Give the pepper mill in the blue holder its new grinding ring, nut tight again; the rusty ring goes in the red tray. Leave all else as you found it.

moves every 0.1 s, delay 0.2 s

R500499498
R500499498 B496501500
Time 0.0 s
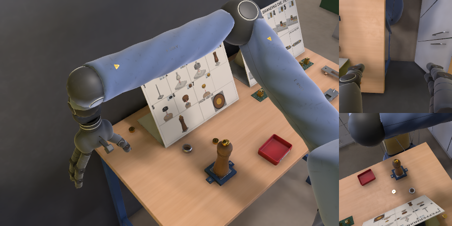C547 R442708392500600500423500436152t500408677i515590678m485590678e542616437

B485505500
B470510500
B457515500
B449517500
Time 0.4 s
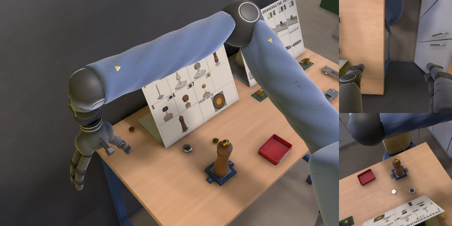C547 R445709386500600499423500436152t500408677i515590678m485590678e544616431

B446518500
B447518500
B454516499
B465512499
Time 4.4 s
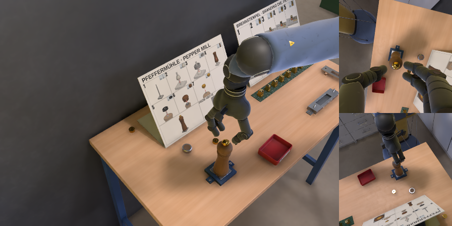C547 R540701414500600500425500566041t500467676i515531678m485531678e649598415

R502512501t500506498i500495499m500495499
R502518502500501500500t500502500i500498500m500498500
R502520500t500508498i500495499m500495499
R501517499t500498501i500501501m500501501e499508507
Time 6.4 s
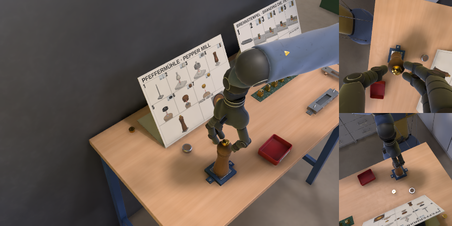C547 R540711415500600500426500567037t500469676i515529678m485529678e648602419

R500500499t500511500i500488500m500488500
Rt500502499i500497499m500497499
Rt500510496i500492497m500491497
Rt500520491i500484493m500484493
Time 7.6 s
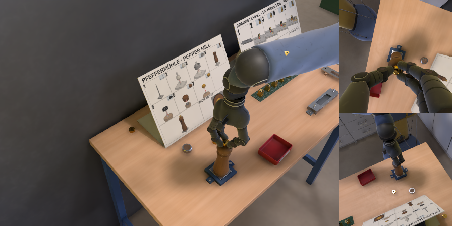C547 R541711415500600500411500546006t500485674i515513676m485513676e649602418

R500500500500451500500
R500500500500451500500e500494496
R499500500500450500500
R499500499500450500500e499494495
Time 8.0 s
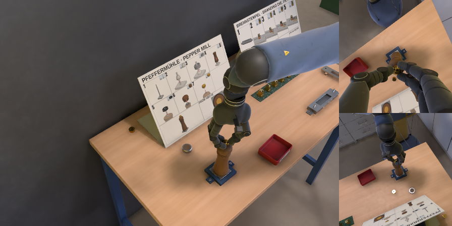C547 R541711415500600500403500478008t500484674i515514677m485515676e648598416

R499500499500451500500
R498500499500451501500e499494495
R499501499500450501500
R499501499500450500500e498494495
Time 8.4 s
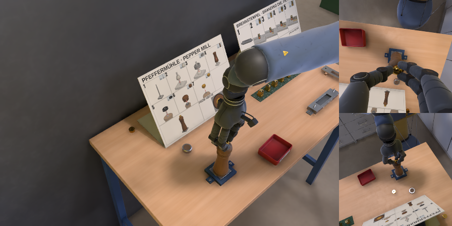C547 R540711416500600500441500419009t500484675i515515677m485515677e647595413

R498501498500451500500
R498501498500450500500e497493493
R499501498500449501500
R499501497500448501500e498493494
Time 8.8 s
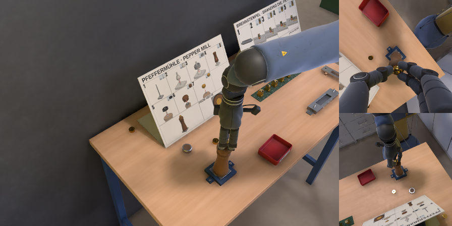C547 R540711416500600500509500400009t500484675i515515677m485516677e646592410

R499501497500448500500
R499501497501448500500e496492493
R499501496500449500500
R500501496500449500500e498493493
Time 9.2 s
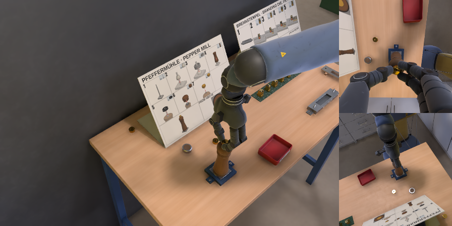C547 R539711416500600500575500433009t500484675i515515677m485516677e645588407

R500501497500449500500e497491492
R500501496500448500500
R501501497500448500500e498493493
R501501497500449501500e498492491
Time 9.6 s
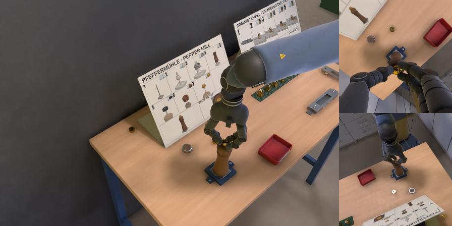C547 R539711415500600500600500501009t500484675i515515677m485516677e643584403

R501501497500449500500
R501501497500449500500
R502501497500448500500e497493491
R502501498500449500500
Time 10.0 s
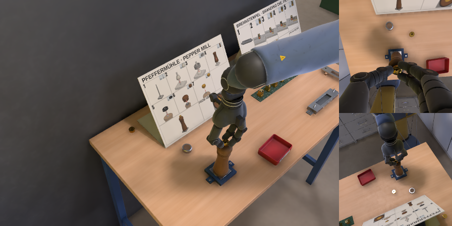C547 R539711415500600500573500569009t500484675i515515677m485516677e642580398

R502501498500450500500
R501501498499460500500
R501501499500478500500
R501501499500493500500
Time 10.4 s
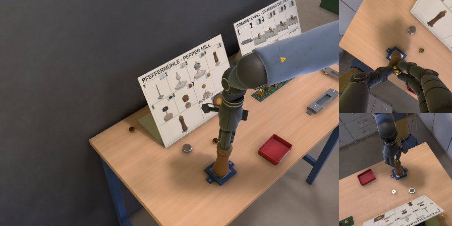C547 R540711414500600500513500599009t500484675i515515677m485516677e641576394

hold
hold
Rt500513494i500489496m500488496e501506508
R500501499500499500500t500501500i500499500m500499500e503509511
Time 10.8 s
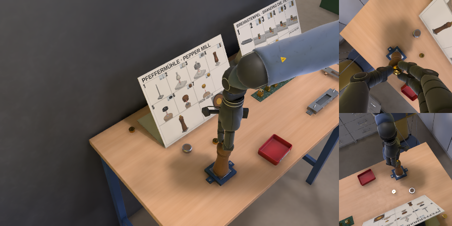C547 R540711414500600500507500600009t500483675i515515677m485516677e641576394

Rt500499500i500501500m500501500e502507509
R500501498500502500500t500498500i500503500m500502500e502508509
R500501498500519499500t500498499i500504500m500502499e509526529
R500500498500538499500t500494500i500509500m500505499e515549550
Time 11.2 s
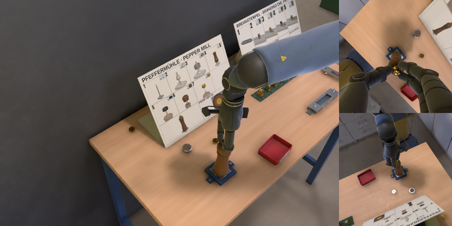C547 R539711415500600500507500600015t500480675i515516677m485519678e642579397

R500500500500548500500t500492501i500510501m500506500e513550548
R499499501500550500500t500494501i500510501m500507500
R498498499501550499500t500497501i500504501m500504501
R498497497501549499500t500499501m500501501
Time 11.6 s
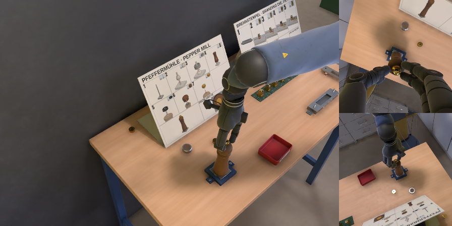C547 R540712415499600499564501577030t500473676i515526677m485525677e647595413

R499499498500549499500e500510508
R500499501500549500500i500499500
R500500501500549500500
R500499500500548500500e501509507
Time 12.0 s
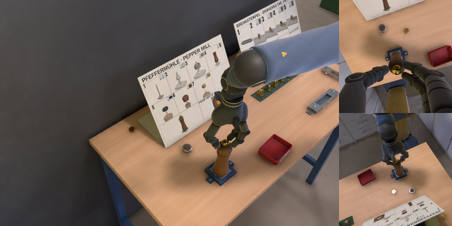C547 R539711415500600500599500515032t500472677i515527678m485526678e647599416

R500499499500547499500
R500498499500546499500e500501501
R500499499500546500500e501500500
R501498499501547500500
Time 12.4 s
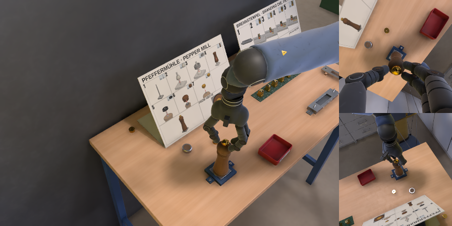C547 R539712416500600500586500448032t500472677i515527678m485526678e647601418

R502499499500548500500
R501499500500549500500e502509507
R501499500500549499500
R501498498500549499500e501507505
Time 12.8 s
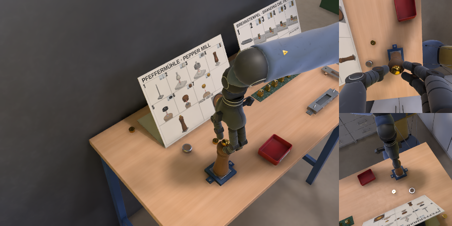C547 R540712416500600500532500405032t500472677i515527678m485526678e648603419

R501499498500549500500
R501499498500549500500e503508505
R501499498500549500500
R501498497500549499500
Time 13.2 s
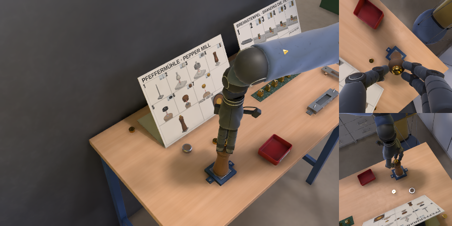C547 R540712416500600500462500408032t500472677i515527678m485526678e649606421

R501499497500549499500e501507505
R500499498500549500500
R500499497500549500500
R501499497500549500500e501508505
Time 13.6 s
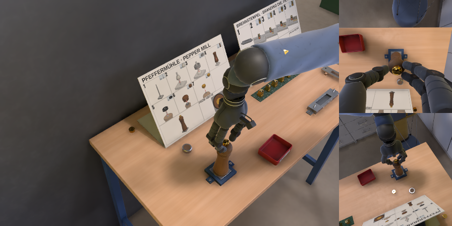C547 R540712416500600500410500456032t500472677i515527678m485526678e649608423

R500499498500549500500
R499498497500548500500e500506504
R499499497500547499500e499500500
R499499497500545499500e499491494
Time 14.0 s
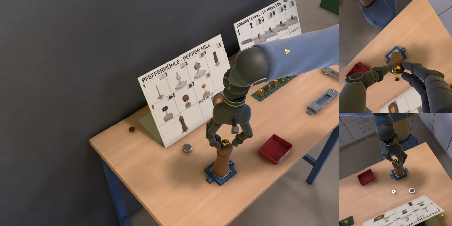C547 R540712415500600500403500526032t500472677i515527678m485526678e649611425

R499498498500534500500
hold
R501499499500504500500
hold
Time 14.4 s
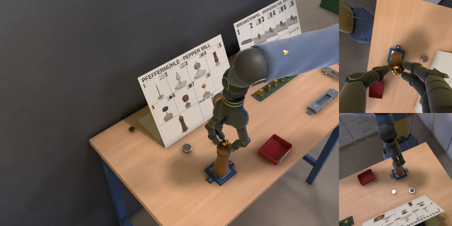C547 R540711415500600500426500567032t500472677i515527678m485526678e648608423

hold
Rt500501500m500499500e501498499
R500499498500499500500t500509500i500491500m500490500e501495497
R500499498500498500500t500511500i500488500m500489500e501494496
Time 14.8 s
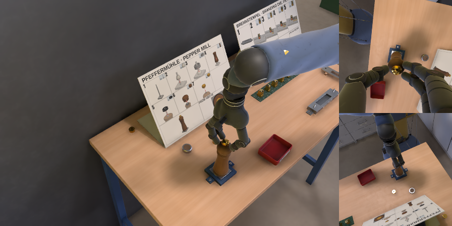C547 R540712415500600500426500567031t500473677i515527678m485526678e648608423

Rt500503499i500498499m500498499e501497497
Rt500511496i500492497m500491497
Rt500519491i500487494m500484493
Rt500515494i500489497m500487496
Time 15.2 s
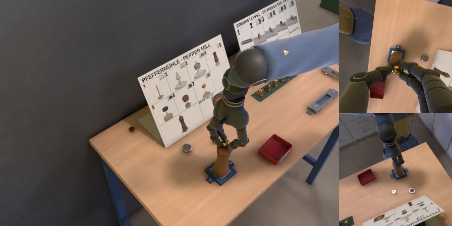C547 R540712415500600500425501566016t500480676i515519677m485519678e648605421

Rt500516493i500488496m500487495
R499498498500497500500t500518492i500487495m500486495e501498499
R500498499500482500500e500492494
R500498499500465500500
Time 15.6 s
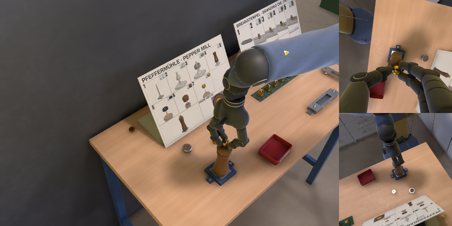C547 R540712415500600500424500565012t500482675i515518677m485516677e648605421

R501498499500456500500i500486495m500488496e501494495
R500499500500453500500t500519491m500488495
R500499500500452500500e500494496
R500498499500452500500t500521490i500483494m500487495e500500500
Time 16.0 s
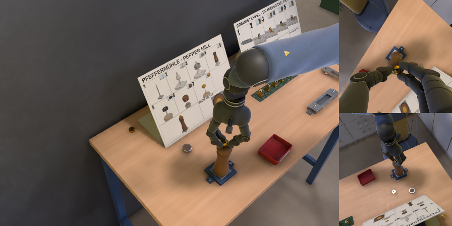C547 R541712415500600500401500512011t500483675i515518677m485515676e648601418

R500498499500453500500t500524488i500481492m500485494
R500499500500454500500t500525488i500480492m500484494
R500499500500453500500t500522490i500482493m500486495e498495497
R499499499501452499500t500516493i500486495m500491497
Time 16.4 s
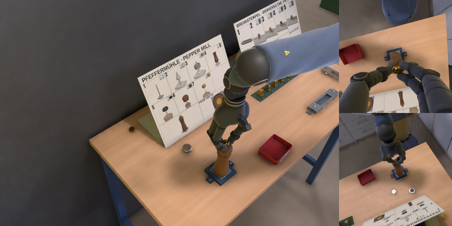C547 R540712416499600500416499446011t500483675i515518677m485514676e649601418

R499499499501451499500t500517493e495492494
R499499499501451500500t500519491i500484494m500489496
R499499499500451500500t500522490i500482493m500487495e498494495
R499499499500451500500t500522489m500486494
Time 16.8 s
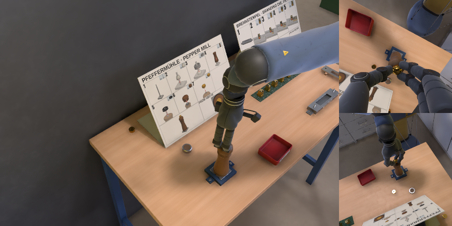C547 R540712416500600500471500404011t500483676i515518677m485515677e648598415

R499499499501451500500e496492494
R499499498501451500500t500521490m500487495
R499499497501450500500e497492493
R499499498501450501500
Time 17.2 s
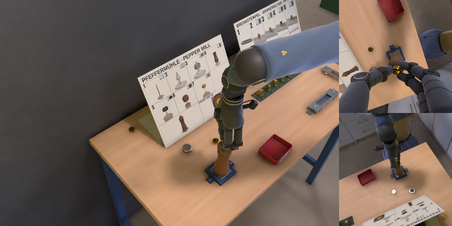C547 R540712416500600499541499409011t500483675i515518677m485514677e647594412

R499499498501449501500e499492493
R499499498500449501500
R499499497500449501500e497491492
R499499498501449501500
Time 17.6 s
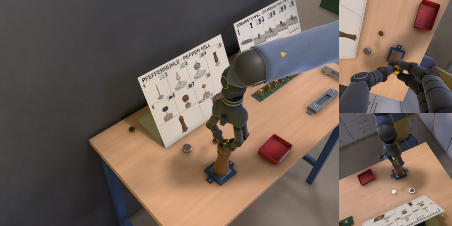C547 R539712416500600499592500460010t500483675i515518677m485514677e645590409

R499499498501449501500
R500499498500449501500e499493493
R500499498500449501500t500520491m500489496
R500499497500449501500e500492491
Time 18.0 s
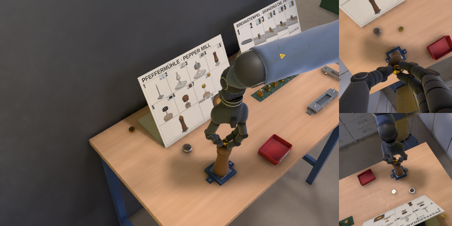C547 R539711415501600500594500533010t500483675i515518677m485514677e644586405

R501499497500449501500
R501499498500449501500
R501499498500449501500e499492492
R501499498500455500500
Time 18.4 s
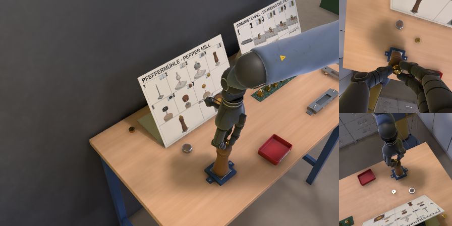C547 R540711415500600500547500588010t500483676i515518677m485514677e643582401

R500499498500474500500
hold
R499499499499499501500t500517492i500484494m500491497
Rt500519491i500483493m500489496
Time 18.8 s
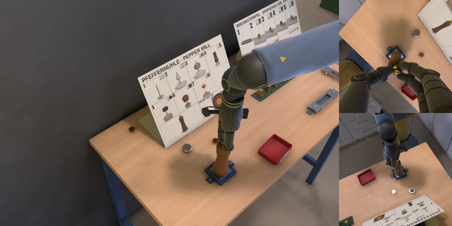C547 R540711415500600501507499600010t500483676i515518677m485514677e642579398

hold
R499499497500500500500t500513495i500488496m500493498
R499499498500499500500t500503499i500497499m500498500e502505505
R500499498t500499500i500501500m500501500e503508508
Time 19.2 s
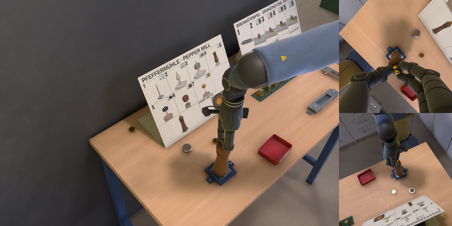C547 R540711415500600500507500600011t500483676i515518677m485514677e642579398

Rt500498500i500502500m500503500e503507508
R500500499500505500500t500497500i500503500m500504500e504512513
R498499499500523500500t500495500i500505500m500507500e509532533
R498499499500540500500t500492500i500508500m500510501e511543541
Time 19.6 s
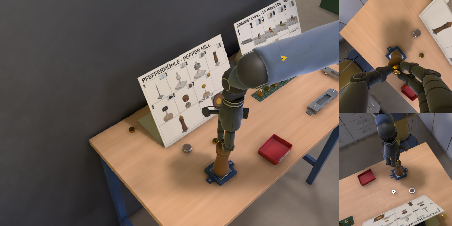C547 R540711415500600500509500600016t500480676i515521677m485517677e643582401

R500499501500548500500i500505500m500510501
R499499500500550499500i500502501
R498497498500550499500m500502500
R499498498500549500500m500499500e501510508
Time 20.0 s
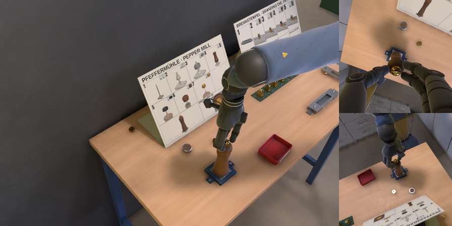C547 R539712415500600500567500574032t500473676i515527678m485527678e647595413

R500500500500549500500
R500499500500549500500
R500499500500549499500e500509507
R500499500500548499500
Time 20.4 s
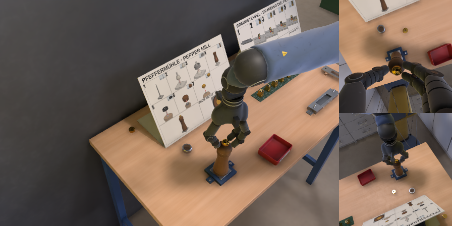C547 R539711415499600500599501511032t500472676i515526678m485527678e647599416

R500498499501547499500e501507506
R501499499501546500500e502505505
R501499499500546500500e501501501
R501499500500547500500
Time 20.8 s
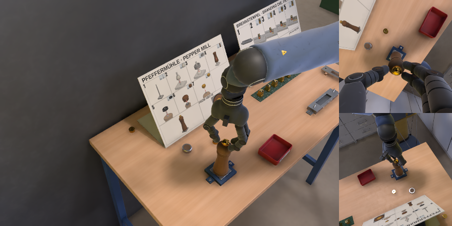C547 R539711416500600500584500445032t500472676i515526678m485526678e647601418

R501499500500548500500e501507504
R501499499500549500500
R501498498500549499500e501508506
R501499498500549499500
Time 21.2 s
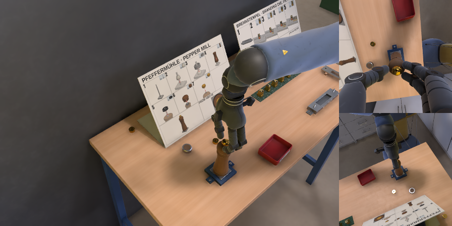C547 R540711416499600500528500404032t500472676i515526678m485526678e648602419

R501499498500549500500e502508505
R501499498500549500500
R501498498500548500500e501507505
R501499498500548499500
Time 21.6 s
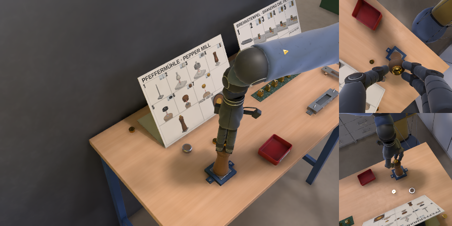C547 R540711416500600500458500409032t500472676i515526678m485526678e649605421

R501499497500549499500e501508506
R500499497500549500500
R500498497500549500500e502507505
R500499497500549500500
